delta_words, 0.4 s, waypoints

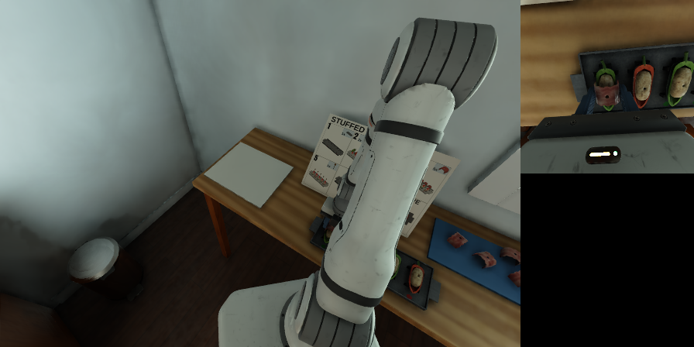R 250 709 377, 0 100 0, 83 0 -56, 43. Base. Head -9 48. Camera 1568, 0 75 66, 100 0 0

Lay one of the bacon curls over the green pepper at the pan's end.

R left 1 down 14 tipaway 0 open 14 B500500500
